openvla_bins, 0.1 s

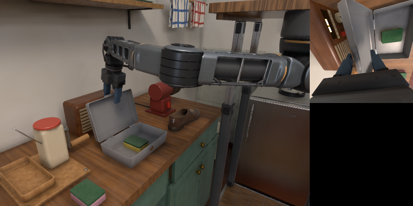R -187 -24 866, -15 88 46, 79 38 -47, 54. Camera 501, 0 -93 -36

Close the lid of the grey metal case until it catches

138 130 121 132 126 132 143
